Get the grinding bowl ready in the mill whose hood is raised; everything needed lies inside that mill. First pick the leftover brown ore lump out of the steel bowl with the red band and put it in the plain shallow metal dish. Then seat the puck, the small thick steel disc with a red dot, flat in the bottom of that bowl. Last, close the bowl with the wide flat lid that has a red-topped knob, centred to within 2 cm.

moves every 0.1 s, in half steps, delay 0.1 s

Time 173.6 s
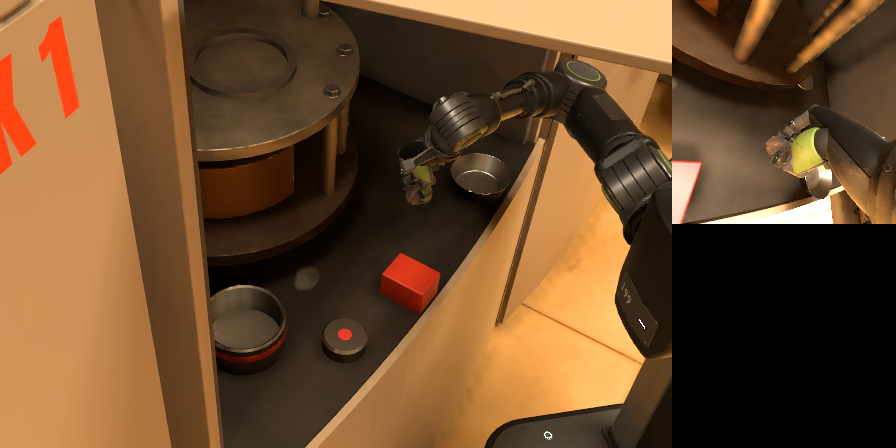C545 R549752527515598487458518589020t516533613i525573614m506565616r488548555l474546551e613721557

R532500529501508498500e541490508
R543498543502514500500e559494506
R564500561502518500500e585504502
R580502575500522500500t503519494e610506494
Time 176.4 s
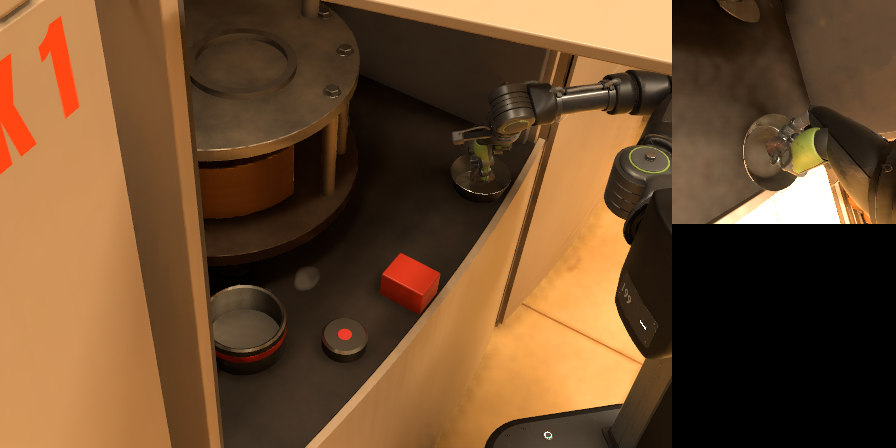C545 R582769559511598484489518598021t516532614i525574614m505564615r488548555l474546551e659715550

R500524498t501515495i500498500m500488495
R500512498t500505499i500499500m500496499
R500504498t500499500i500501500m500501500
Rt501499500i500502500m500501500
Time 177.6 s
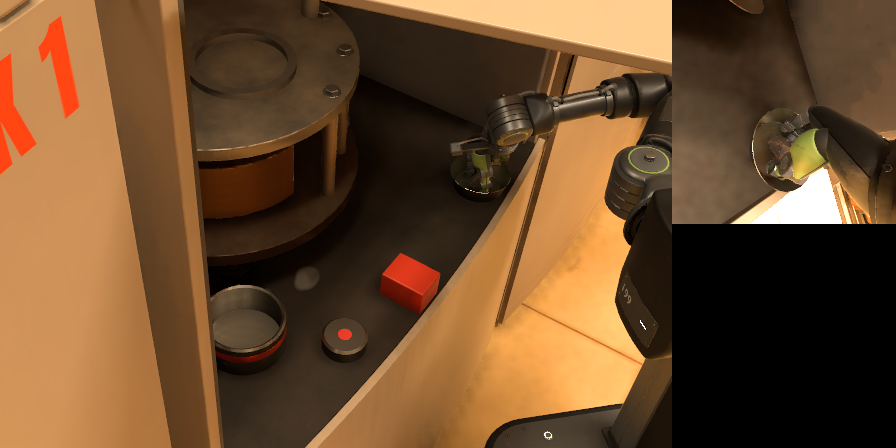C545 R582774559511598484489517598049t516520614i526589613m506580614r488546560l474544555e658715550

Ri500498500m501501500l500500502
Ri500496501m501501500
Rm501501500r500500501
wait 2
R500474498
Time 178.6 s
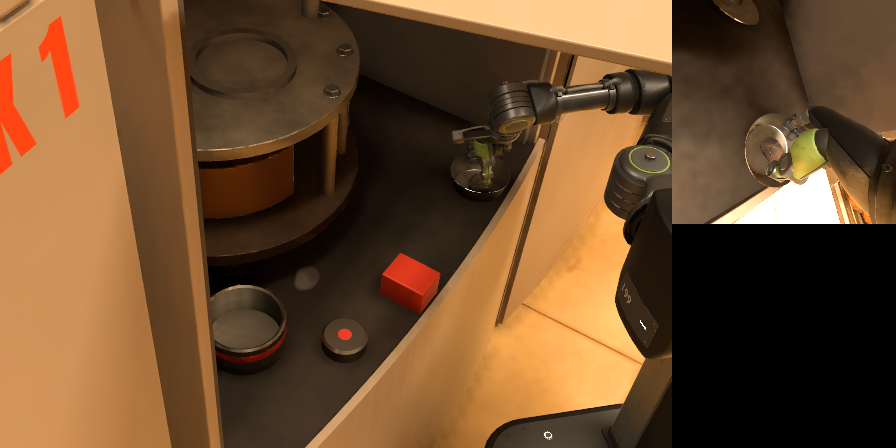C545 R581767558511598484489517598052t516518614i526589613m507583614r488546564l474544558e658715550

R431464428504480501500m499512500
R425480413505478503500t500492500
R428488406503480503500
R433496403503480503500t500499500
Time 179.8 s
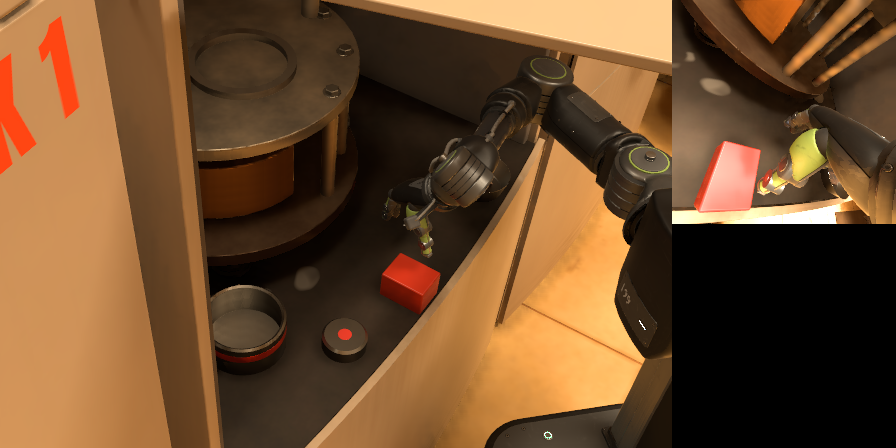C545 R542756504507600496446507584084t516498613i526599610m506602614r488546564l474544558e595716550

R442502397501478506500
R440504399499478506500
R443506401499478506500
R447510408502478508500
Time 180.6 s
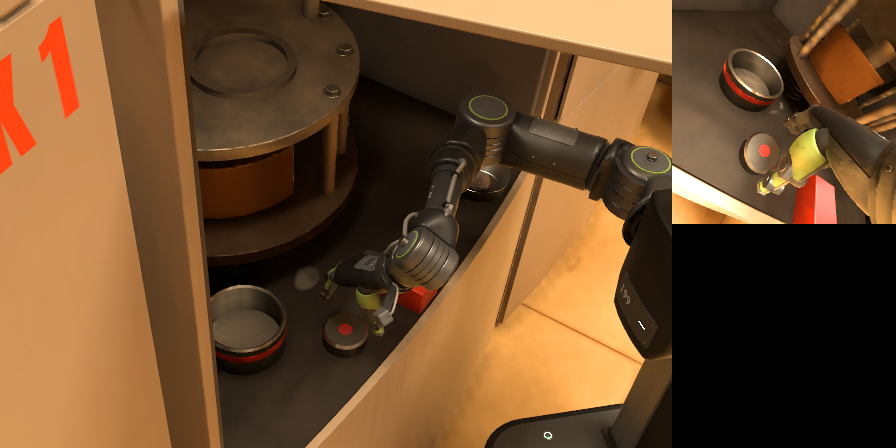C545 R520761466502600500424501564084t516498613i526599610m506602614r488546564l474544558e570712522

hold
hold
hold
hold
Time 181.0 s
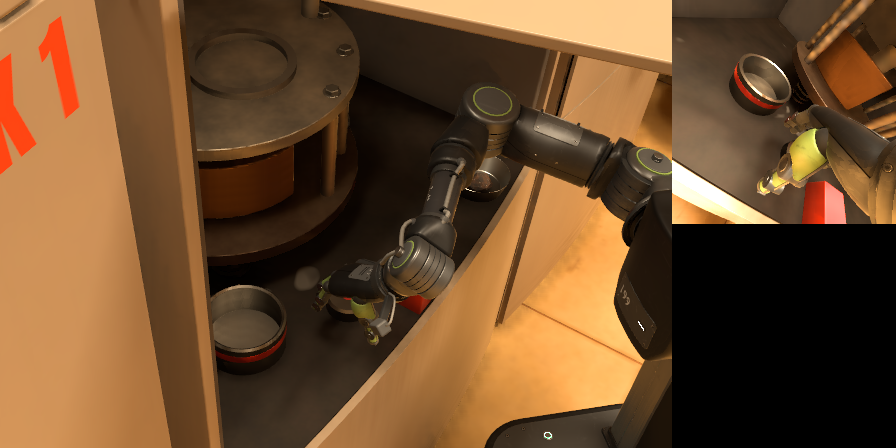C545 R518762464500600500422500563084t516498613i526599610m506602614r488546564l474544558e570708521

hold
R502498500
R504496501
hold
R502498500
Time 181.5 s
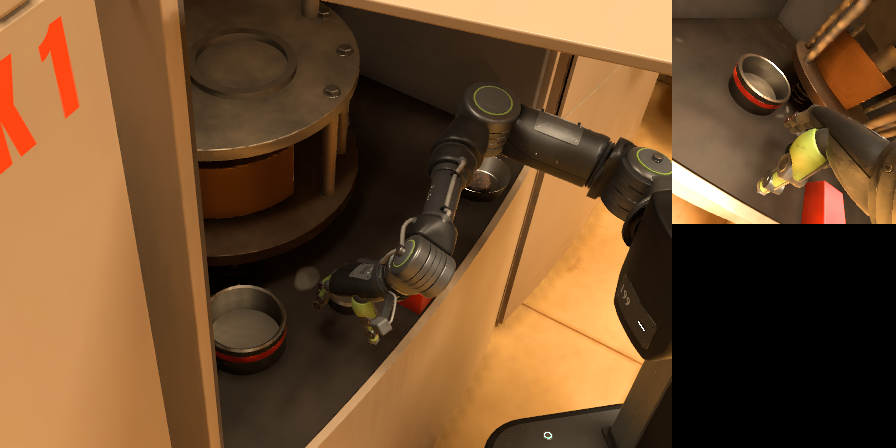C545 R518761465500600500422500563084t516498613i526599610m506602614r488546564l474544558e570708521

hold
R501500498500498500500
R502498508
R505496528500498500500
R506494550502496500500
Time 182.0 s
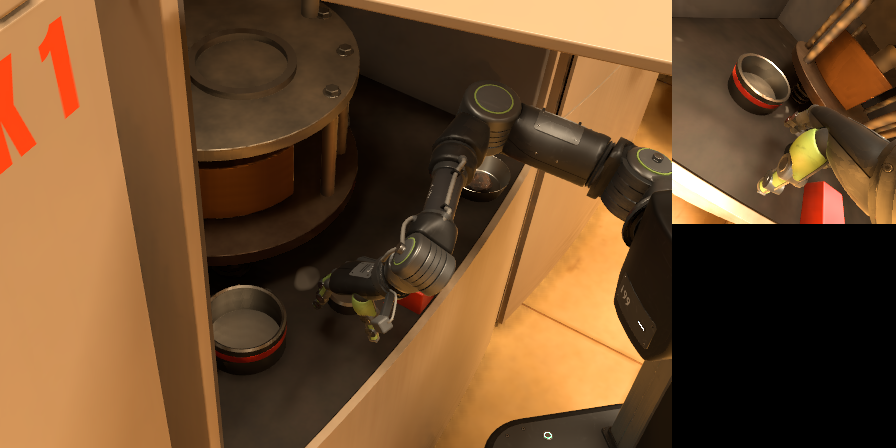C545 R518761465500600500422500562084t516498613i526599610m506602614r488546564l474544558e570708522

R507494570502494500500
R509496578503492497500
R509498572503492497500
R507500554503492497500e534516545
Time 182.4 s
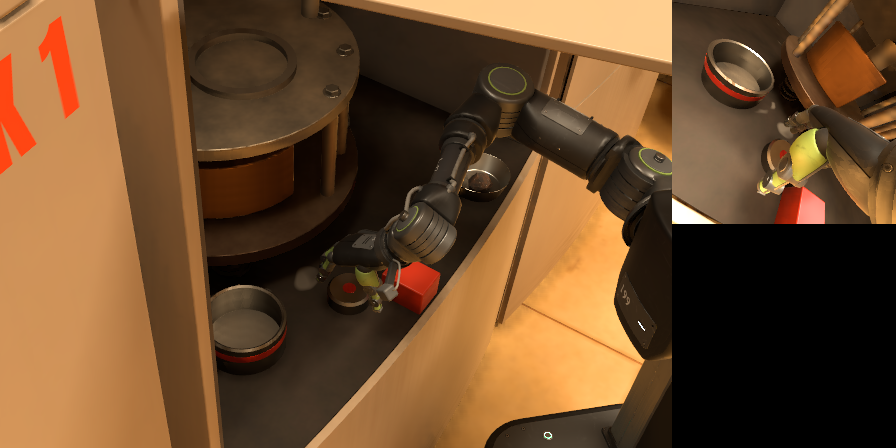C545 R520761480501600501419500558084t516498613i526599610m506602614r488546564l474544558e577708533

R505504538e524514529
R503506522502498500500
hold
hold
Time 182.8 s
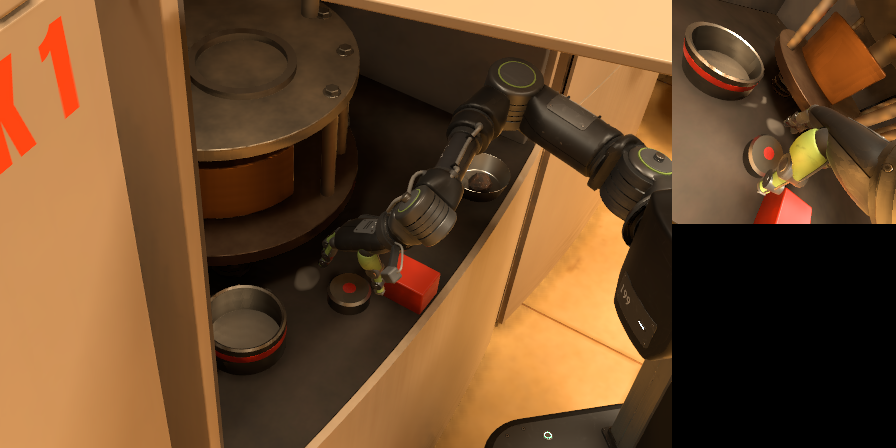C545 R520761488502600503417500556084t516498613i526599610m506602614r488546564l474544558e582710540

hold
R500520502
R499540504
R499550504
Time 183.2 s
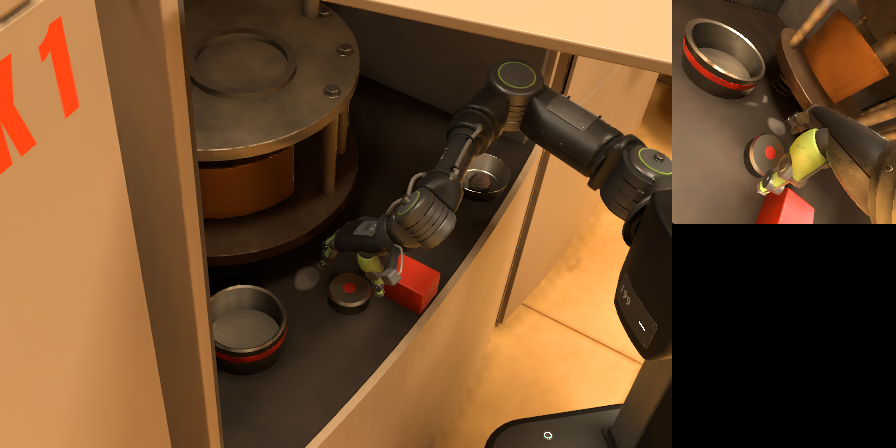C545 R520764488502600503417500556084t516498613i526599610m506602614r488546564l474544558e582711540

R500546502
R502538500
R501526498
R501512498
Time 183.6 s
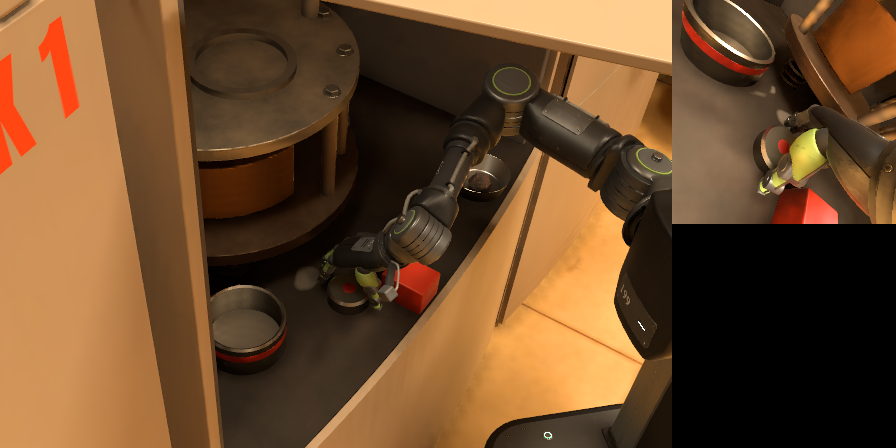C545 R520773489502600503417500556084t516498613i526599610m506602614r488546564l474544558e582713540

hold
R502498500
hold
Rt500503500i500497501m500497500
Rt500505500i500495501m500495500
Rt500505500i500495501
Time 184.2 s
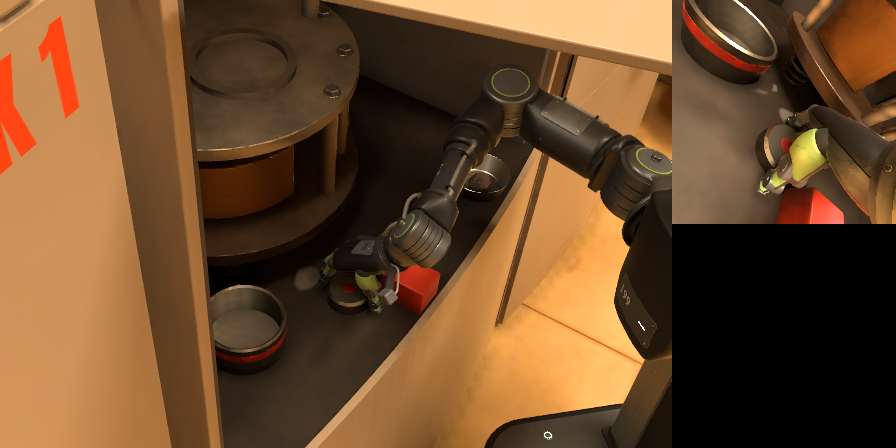C545 R520774489502600503417500556083t516500613i526597611m506600614r488546564l474544558e582713540

Rt500505500m500495500
Rt500505500i500502500m500495500
Rt500505500m500495500
Rt500505500i500501500m500495500
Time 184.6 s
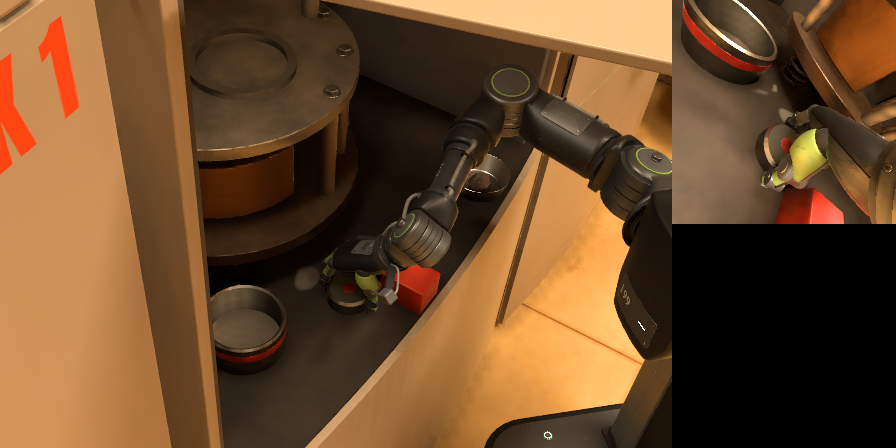C545 R520774489502600503417500556073t516506613i526595611m506594614r488546564l474544558e582713540

Rt500505500i500497501m500495500
Rt500499500i500496501m501495500
Rt500506500i500498500m500498500
Rt501519499i499494501m500493500r500500498l500500499
Rt502532495i499490502m500487499l500500498
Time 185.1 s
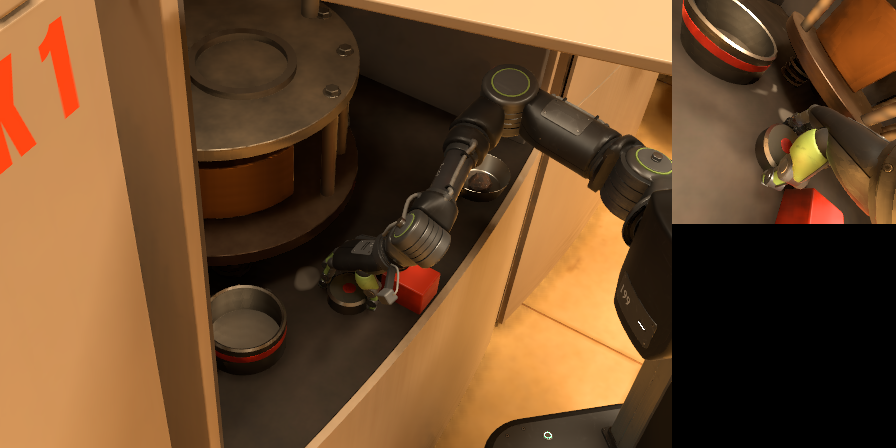C545 R520774489502600503417500556069t516507613i526594612m507590614r488546564l474544558e582713540

Rt502534494i499488502m500484499r500500497l501500498
Rt503534493i499487502m500483498l501500498
Ri499486502m500483498r500500498l501500498
Rr500500498l500500498
Rr500500498l500500498
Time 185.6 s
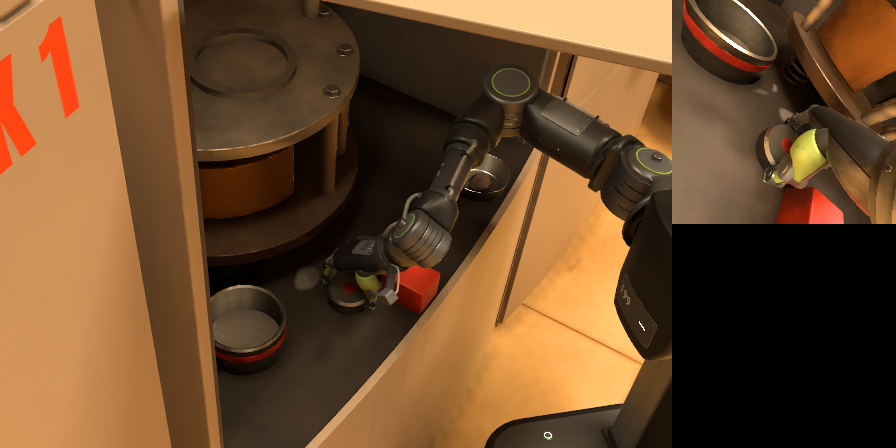C545 R520774489502600503417500556065t516510613i526593612m506589614r488546560l475544555e582713540

R500496498
R500482498r500500498l500500498
R500464498
R500442498
R501432498r500501498l500501499
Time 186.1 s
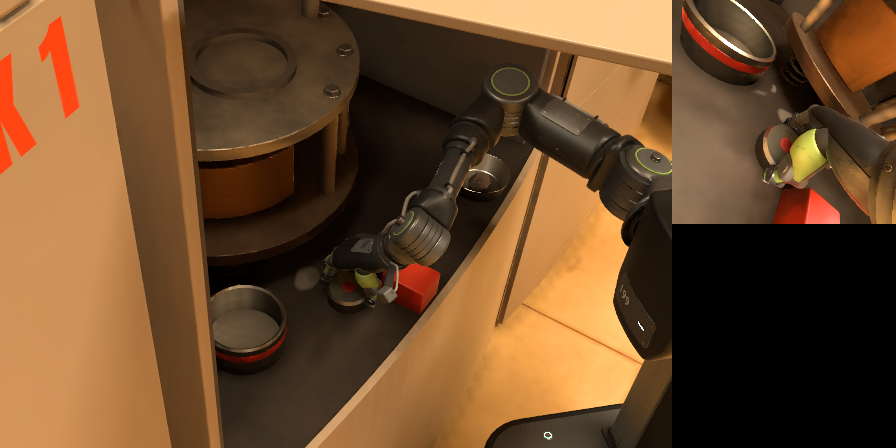C545 R520772489503600503417501556065t516510613i526592612m506589614r488546557l475544552e582713540

R502434500
R502452500
R501472498
Re500504502
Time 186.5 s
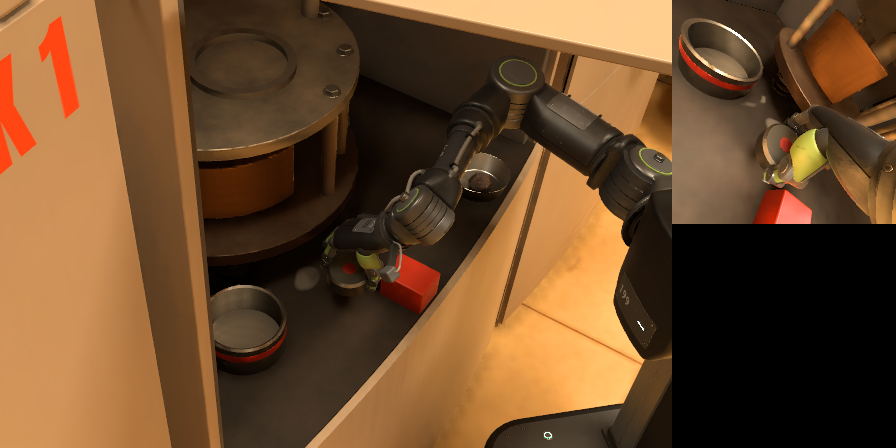C545 R520761489502600503417500556065t516510613i526592612m506589614r488547556l475545551e583709541

R501490498
hold
R500490498
R483484488
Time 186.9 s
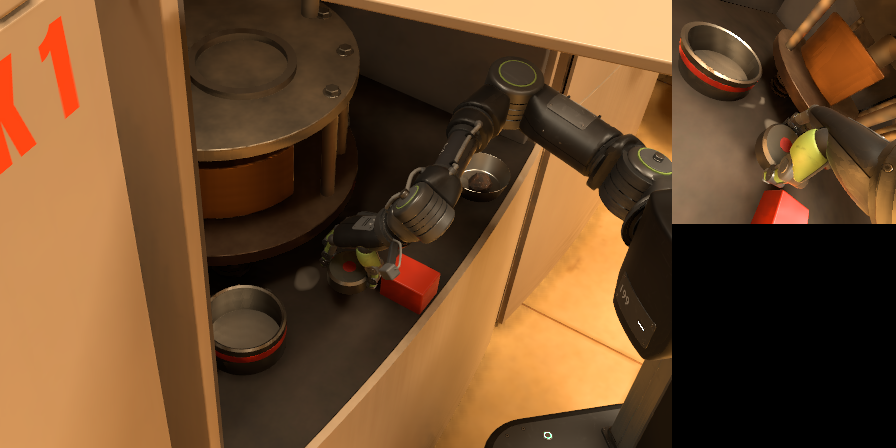C545 R520761489502600503417500556065t516510613i526592612m506589614r488547556l475545551e583710540

R463476474
R439468459
R423464453
R413464449e453494425
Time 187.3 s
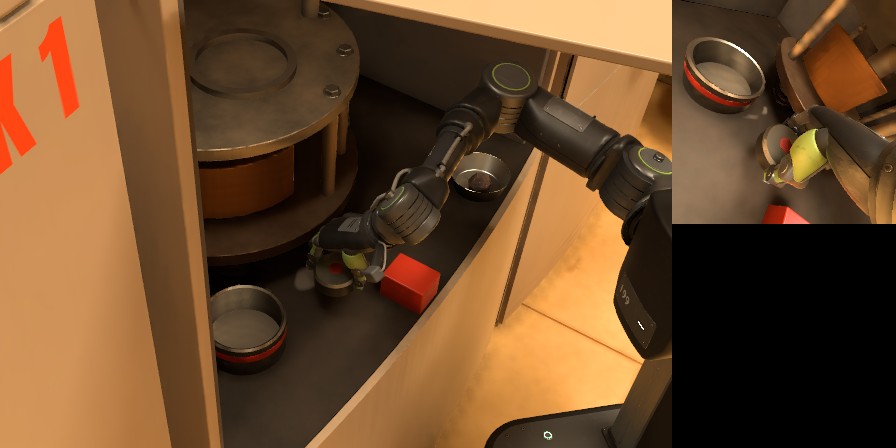C545 R512758484503600503417501556065t516510613i526592612m506589614r488547556l475545551e578708535

R413466449e458498420
R415474449
R415480449
R420494452
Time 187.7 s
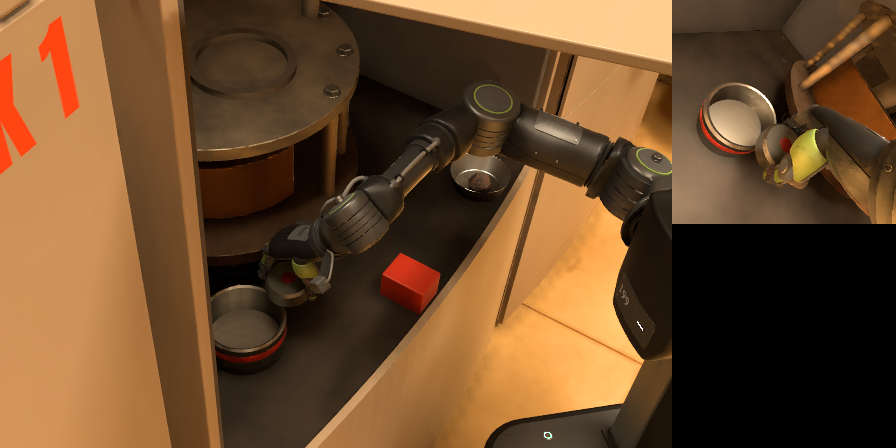C545 R496754475503600503417501556065t516510613i526592612m506589614r488547556l475545551e569707517

R432510459
R457526476
R481540488
R495546497
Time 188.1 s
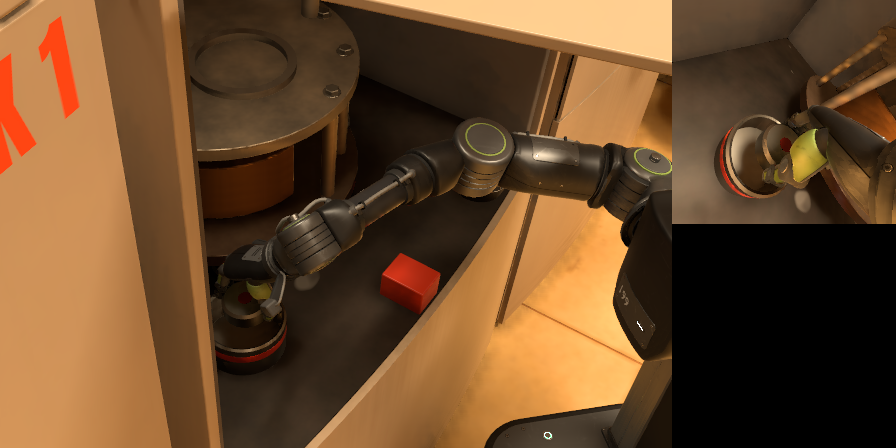C545 R480756466503600503417501556065t516510613i526592612m506589614r488547556l475545551e564709498

R502548500
R504542499e499526502
R504532499
R502524500t504534493i498488501r499501499l499501500
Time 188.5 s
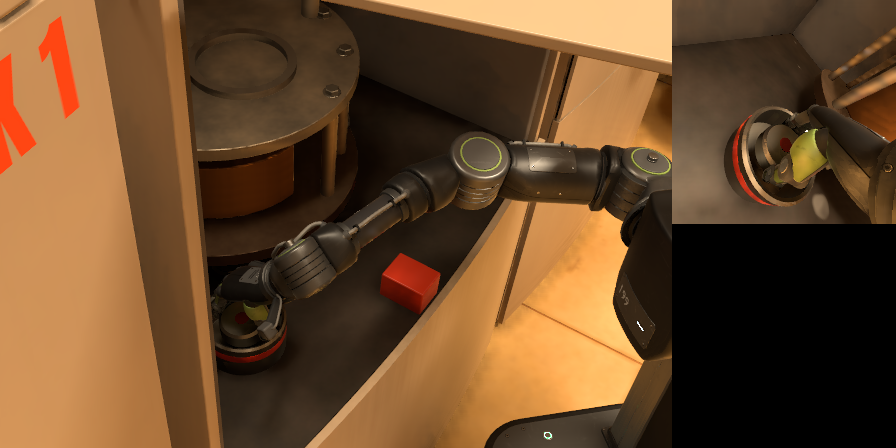C545 R479767465502600503417500556065t516510613i526592612m506590614r488547556l475545551e564714497

R502522500t503526496i498491501m501487499l500501500
R502512501t501509500i499498501m500496500r501500500l501500500
Rt500499500i501501500m500501500r501499501l501499500
Ri501501500m500501500
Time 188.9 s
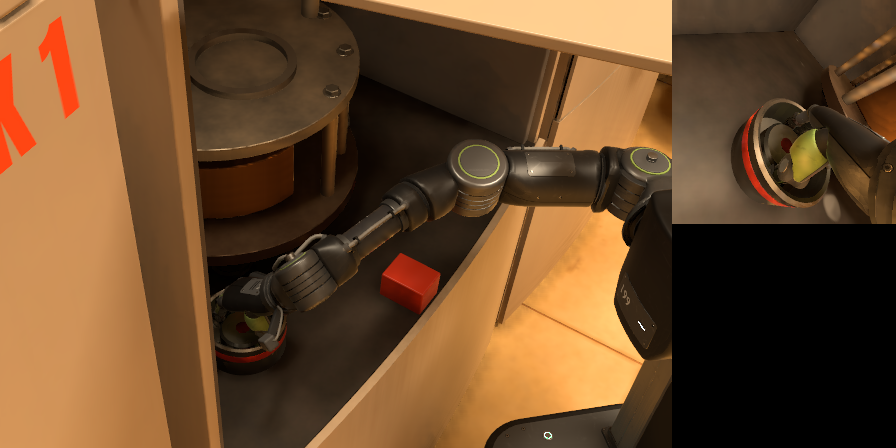C545 R479772465501600503417500556066t516509613i526592612m506590614r488548555l474546551e564717497

Rt499499500i500501500m500502500
Rt500498500i500501500m500503500
Rt500494500i500504499m500506500r500500501l500500501
Ri499505498m500507499l500500503
Rt500497500i499505498m500507499r499499505l499500504
Rt500499500i499498501m500504499r499499507l499499506
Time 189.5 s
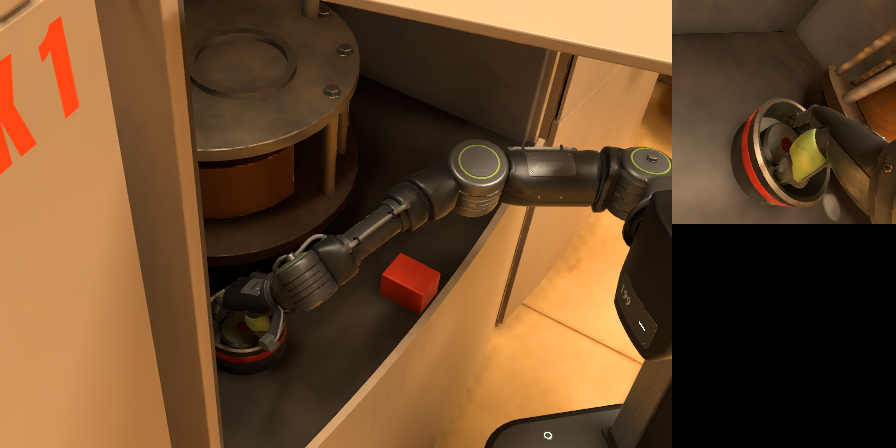C545 R479772465502600503417499556076t516504614i526598610m506594615r489547557l475545552e564717497

Rt500502500m500501500
Rt500507500i500495501m500498500r500501501l500500501
Rt501514500i500494502m500495500r500500498l501500498
R500496502t501513500i500494502m500495500
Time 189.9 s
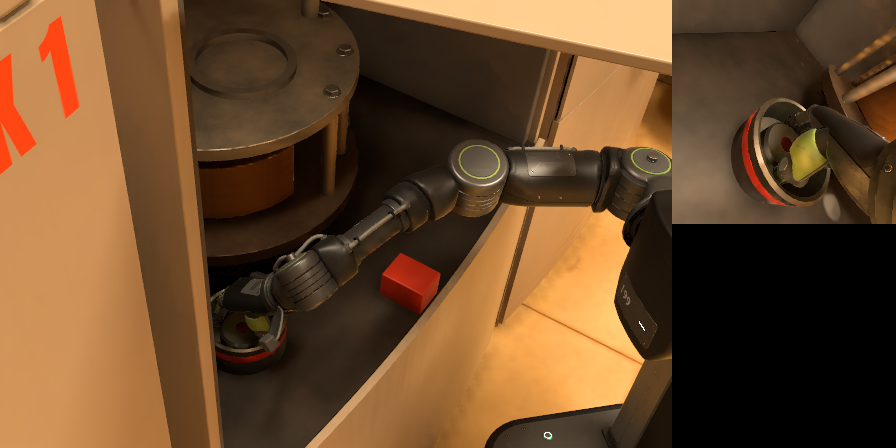C545 R479772465502600503417500556072t516507614i526596611m506594615r488546563l474544557e564717497

R502474500t500505500i500497501m500499500r500500498l501500498
R502448500t500502500i499498501m500501500r500500498l500500498
R504422501t500501500i499500500m500503499r500500498l500500498
R510416508i499500500m500500499
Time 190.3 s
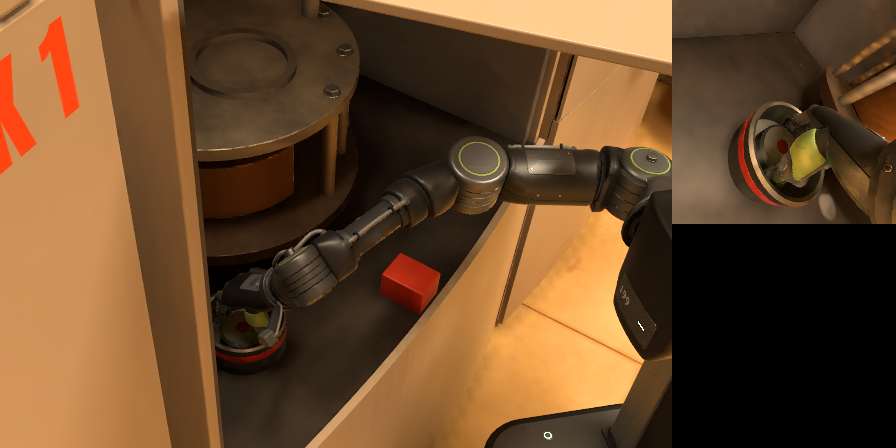C545 R479768465502600503417500556067t516509614i526592612m506592615r488546560l475544555e564715497

R535424526496502501500t500494499i500503499m500504499r500500502l500500502e510468566
R561436547495504503500
R580450565495504505500
R587464569495504503500t500498500r500500502l500500501
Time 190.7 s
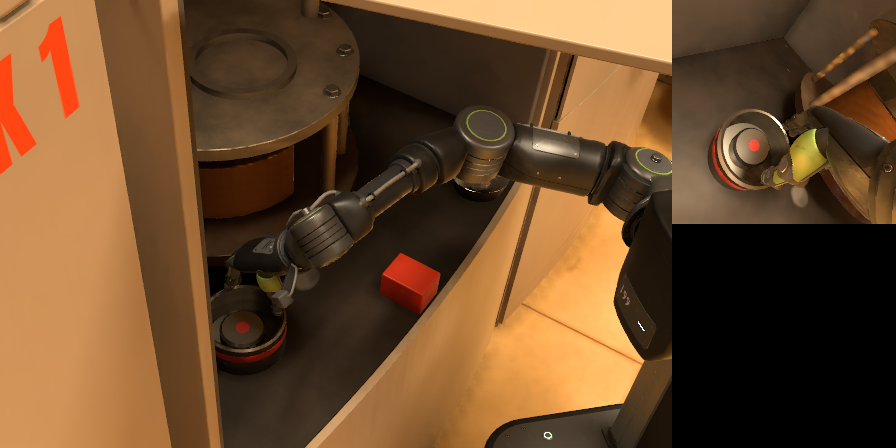C545 R485753471500600501418500557072t516506613i525592612m506595614r488546561l475544555e566707510

R592476572494504501500l500500501
R590480573494506501500r500500502l500500502e560506601
R589486577497506503500e568516594
R586490582497506503500e577520588
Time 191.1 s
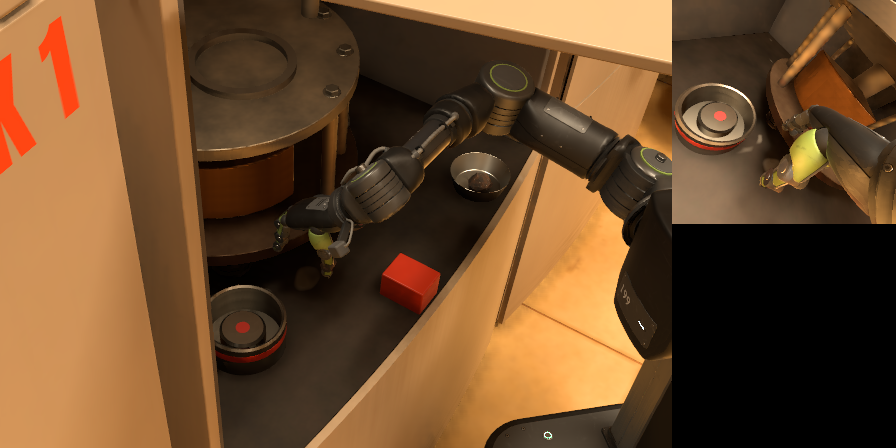C545 R503747486497600497420499559074t516504613i525592612m506596614r488546563l474544557e577705533

R581494585495504503500e588526581
R576494591495504503500e596536573
R568498594495506503500
R563500600495506503500
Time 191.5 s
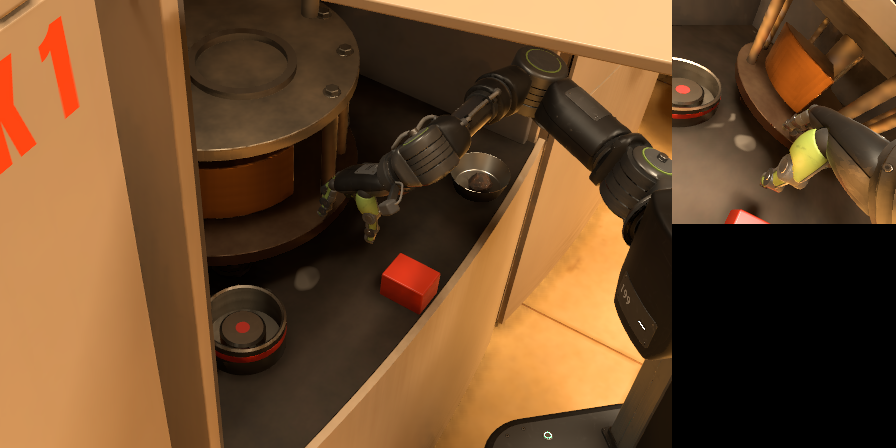C545 R520745503492599493422498562074t516504613i525592612m506596614r488546564l474544558e595711550

R552500605495506503500
R543500609495506503500
R531500612495506503500
R522500614495506505500
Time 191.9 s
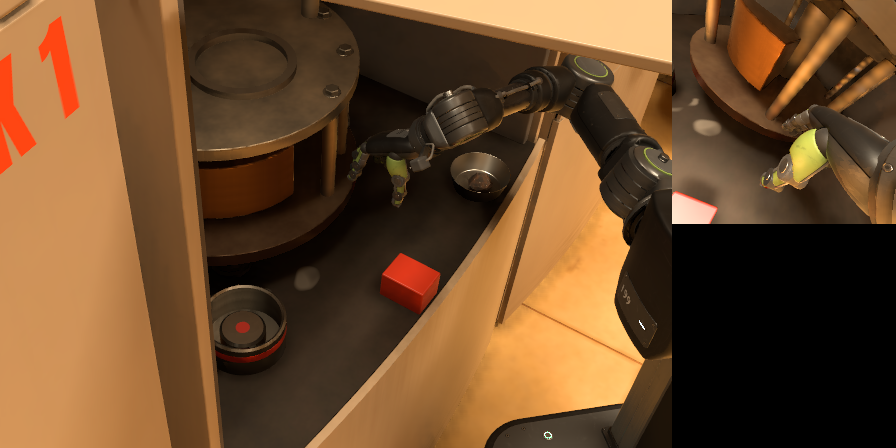C545 R531746525489599489424499565074t516504613i525592612m506596614r488546564l474544558e618720558

R507500614497506505500
R497502616497506505500
R486502612495504505500
R479502614496506507500
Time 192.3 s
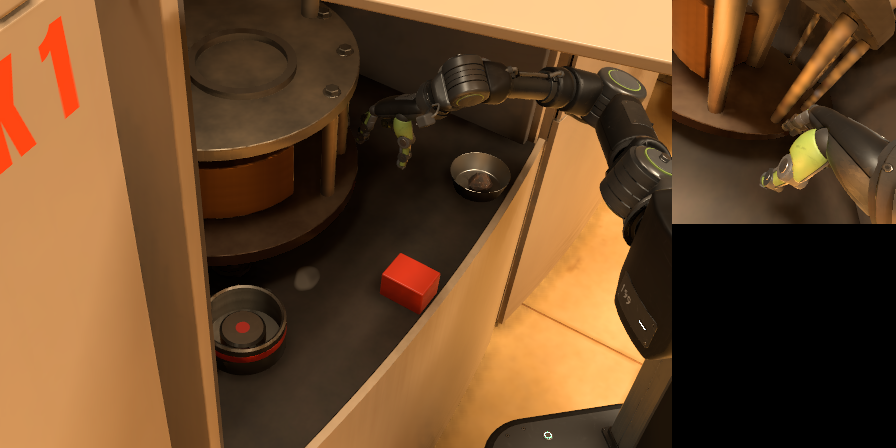C545 R533746546485598487427498568074t516504613i525592612m506596614r488546564l474544558e632726558

R469504610496506507500
R463506608498506507500
R455510604498506507500
R450516601498506507500
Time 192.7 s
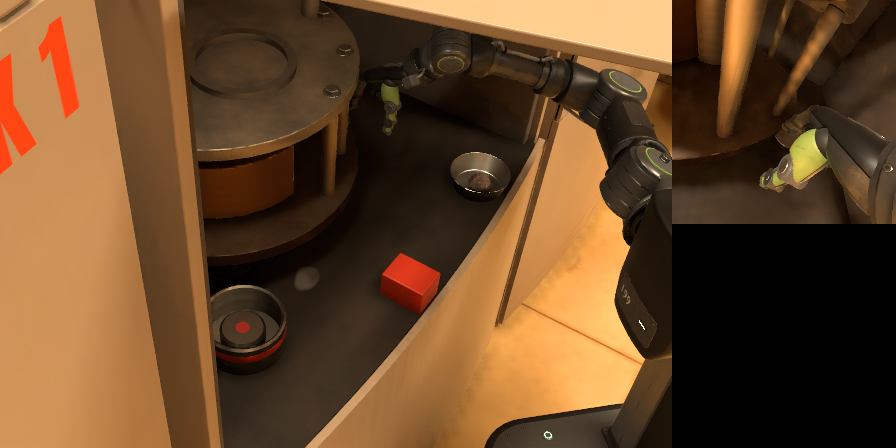C545 R527747572480597483429498571074t516504613i525592612m506596614r488546564l474544558e631726558

R443524596498506507500
R437532589498504507500
R438538575497504505500
R443542561497506505500
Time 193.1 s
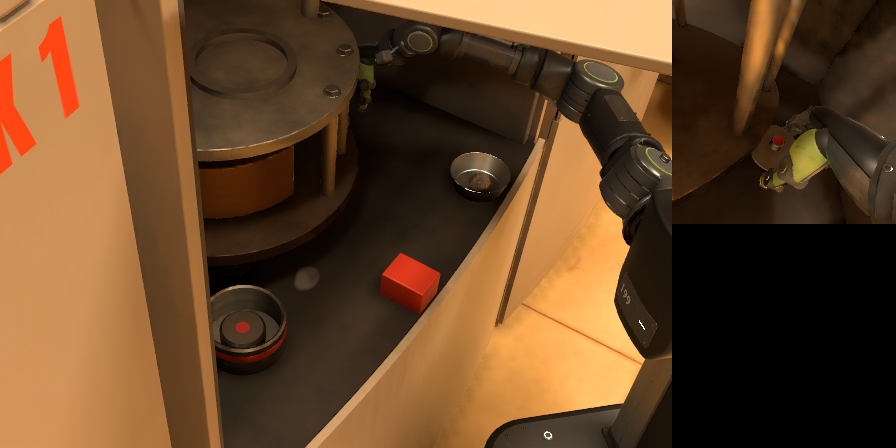C545 R516752593476595480431498573074t516504613i525592612m506596614r488546564l474544558e619722558

R457536541499506506500
R471526526
R486514512
hold
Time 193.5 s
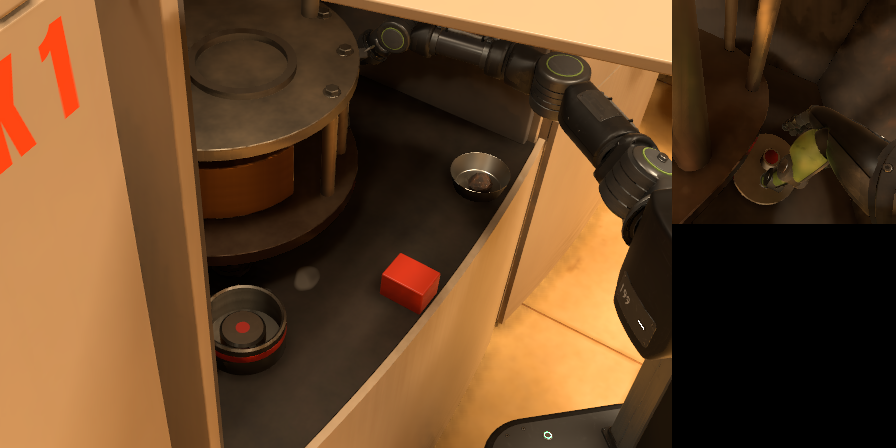C545 R507760603473594479434497575074t516504613i525592612m506596614r488546564l474544558e605717555

hold
hold
hold
hold
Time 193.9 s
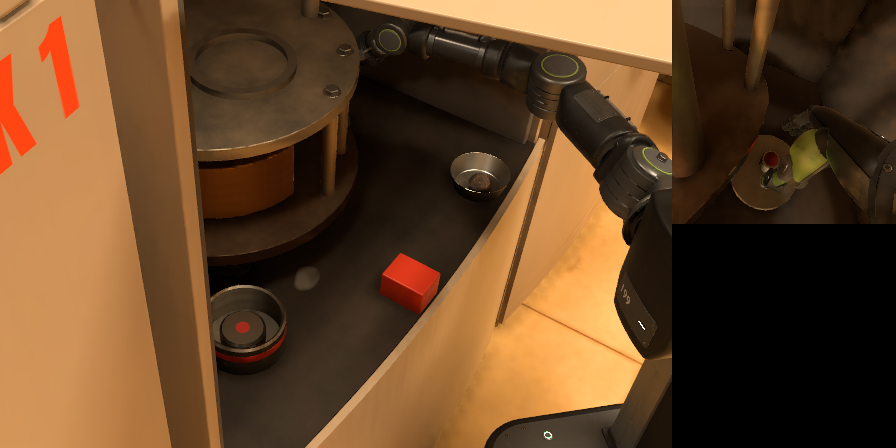C545 R506760604473594480434497575074t516504613i525592612m506596614r488546564l474544558e604717555

R501498496
R501498494
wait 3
Ri500504499m500499500
Rt500499500i498505498m499486499
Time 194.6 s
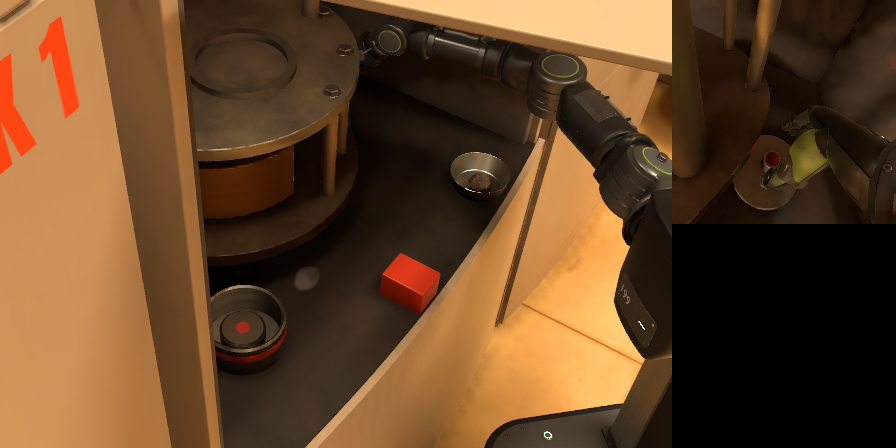C545 R506761603473594480434497575074t516504613i525592612m506596614r488546564l474544558e605717555

Rt500497500i495506498m499466487
Rt500495500i495507498m499460470
Rt500495500i495506498m500472463
Ri496503498m501489473
